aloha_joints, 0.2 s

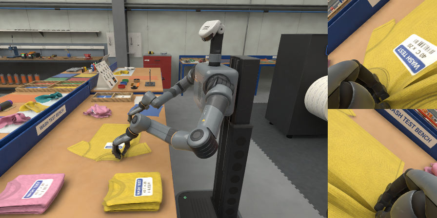R joints 17 59 -47 124 16 -70 69, 513 -201 17, 0 0 -100, 100 -8 0, 0, tips 18 46 120, 25 58 124, 6 59 124, -13 54 121. L joints 27 59 -54 118 22 -63 64, 545 170 17, 0 0 -100, -100 8 0, 0, tips 19 -44 120, 25 -59 124, 6 -58 124, -13 -54 121. Torso joints 650. Base. Camera 375 1086 606, -5 -94 -35, -100 5 1
[0.475, 1.026, -0.944, 2.065, 0.383, -1.105, 1.122, 0.00, 0.019, -0.044, 0.120, 0.025, -0.059, 0.124, 0.006, -0.058, 0.124, -0.013, -0.054, 0.121, 0.288, 1.033, -0.815, 2.163, 0.280, -1.216, 1.211, 0.00, 0.018, 0.046, 0.120, 0.025, 0.058, 0.124, 0.006, 0.059, 0.124, -0.013, 0.054, 0.121, 0.650, 0.000, 0.000, 0.000]

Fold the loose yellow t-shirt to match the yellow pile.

[0.476, 1.023, -0.946, 2.061, 0.383, -1.105, 1.121, 0.00, 0.021, -0.066, 0.109, 0.024, -0.042, 0.117, 0.006, -0.050, 0.120, -0.013, -0.054, 0.121, 0.289, 1.032, -0.817, 2.159, 0.280, -1.215, 1.210, 0.00, 0.020, 0.068, 0.109, 0.023, 0.040, 0.117, 0.006, 0.049, 0.120, -0.013, 0.053, 0.121, 0.650, 0.000, 0.000, 0.000]
